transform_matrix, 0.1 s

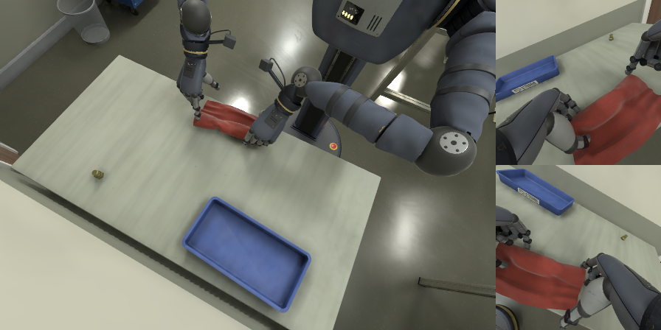R 444 -266 934, -14 20 -97, 99 8 -12, 71, tips 15 -12 123, 15 104 124, 6 43 75, -10 40 66, -22 39 60. L 444 -108 904, 1 -34 -94, -100 -1 0, 31, tips 15 -15 124, 15 -78 125, 6 -43 74, -10 -40 66, -22 -39 59. Camera 756 48 1536, -33 -16 -93, -54 84 5
right matrix: -0.053 0.989 -0.137 0.444 0.976 0.080 0.201 -0.266 0.210 -0.123 -0.970 0.934; gripper: 0.071; thumb: 0.015 -0.012 0.123; index: 0.015 0.104 0.124; middle: 0.006 0.043 0.075; ring: -0.010 0.040 0.066; little: -0.022 0.039 0.060
left matrix: 0.013 -1.000 0.005 0.444 -0.942 -0.014 -0.336 -0.108 0.336 -0.001 -0.942 0.904; gripper: 0.031; thumb: 0.015 -0.015 0.124; index: 0.015 -0.078 0.125; middle: 0.006 -0.043 0.074; ring: -0.010 -0.040 0.066; little: -0.022 -0.039 0.059

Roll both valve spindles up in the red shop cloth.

right matrix: 0.020 0.989 -0.147 0.440 0.979 0.010 0.202 -0.279 0.202 -0.148 -0.968 0.936; thumb: 0.015 -0.013 0.123; index: 0.015 0.106 0.124; ring: -0.010 0.040 0.065; little: -0.021 0.039 0.059
left matrix: -0.039 -0.999 -0.005 0.445 -0.922 0.038 -0.385 -0.111 0.385 -0.011 -0.923 0.903; ring: -0.009 -0.040 0.066; little: -0.022 -0.039 0.060
